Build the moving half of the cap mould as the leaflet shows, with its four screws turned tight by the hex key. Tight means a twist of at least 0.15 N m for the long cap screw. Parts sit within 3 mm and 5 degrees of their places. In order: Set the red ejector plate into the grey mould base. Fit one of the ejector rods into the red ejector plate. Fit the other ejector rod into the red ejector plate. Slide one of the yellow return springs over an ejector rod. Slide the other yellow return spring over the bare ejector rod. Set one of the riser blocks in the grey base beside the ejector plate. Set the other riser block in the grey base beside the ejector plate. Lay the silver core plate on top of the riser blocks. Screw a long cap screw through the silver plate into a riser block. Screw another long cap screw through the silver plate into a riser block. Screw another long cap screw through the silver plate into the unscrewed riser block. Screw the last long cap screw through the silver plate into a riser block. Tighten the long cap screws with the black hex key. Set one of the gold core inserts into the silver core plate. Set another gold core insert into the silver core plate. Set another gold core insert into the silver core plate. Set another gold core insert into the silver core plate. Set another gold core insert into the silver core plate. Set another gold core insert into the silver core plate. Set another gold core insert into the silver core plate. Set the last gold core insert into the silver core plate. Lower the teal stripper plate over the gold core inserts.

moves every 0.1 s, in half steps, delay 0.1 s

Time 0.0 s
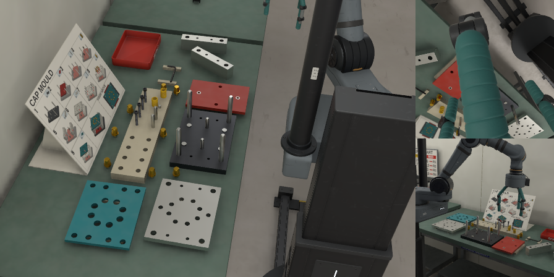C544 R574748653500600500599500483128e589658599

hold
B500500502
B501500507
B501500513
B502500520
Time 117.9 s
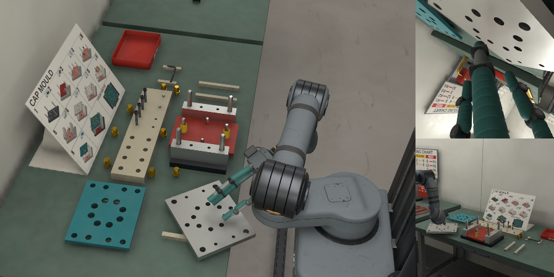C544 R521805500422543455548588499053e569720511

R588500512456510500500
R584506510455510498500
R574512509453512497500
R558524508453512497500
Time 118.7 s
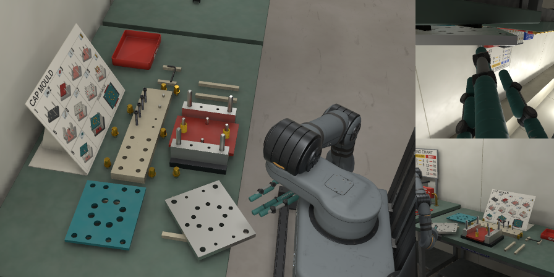C544 R545814503413509451542565437044e594754522

R494536497466508498500
R487524493477506498500
R486516495486506498500
hold
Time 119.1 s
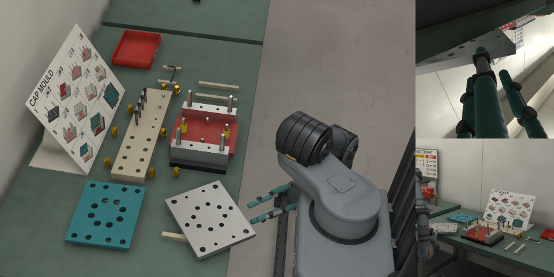C544 R543819502411500454540550423044e594766520

hold
hold
R500500500500500500500
R499500499
R493500496
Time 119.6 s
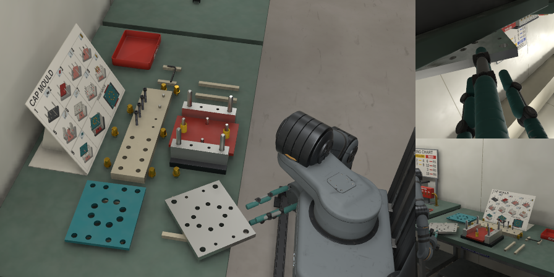C544 R543820502411500455539550423044e594766519

R486500492
R477500489
R473500488
R473500485
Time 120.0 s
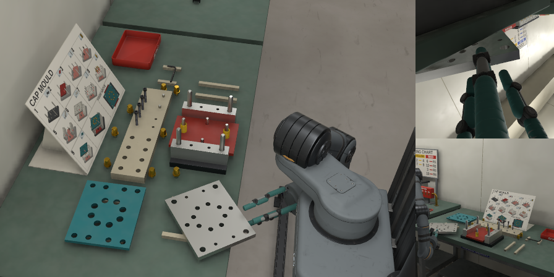C544 R539820501411500455539550423044e591765518

R473500485
R476500488
R480500489500500500488
R489502495
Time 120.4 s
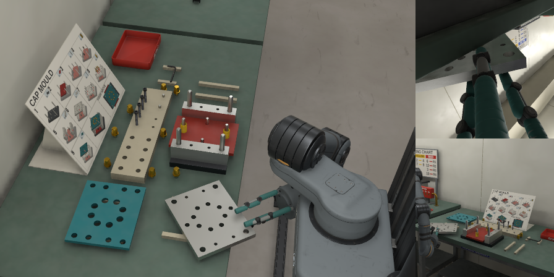C544 R534820498411500455539550423044e588764517

R496504499
hold
hold
hold
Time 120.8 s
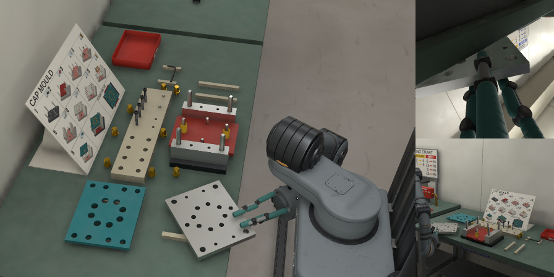C544 R533820497411500455539550423032e587765517

R499500499500500500468
hold
R500500500
hold
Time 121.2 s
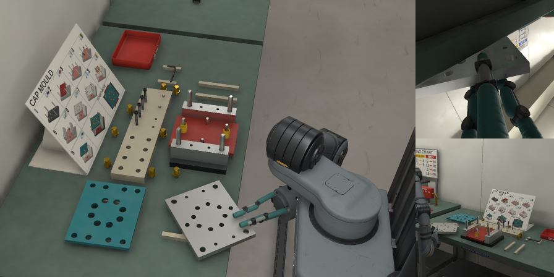C544 R533820497411500455539550423026e587765517

hold
hold
hold
hold
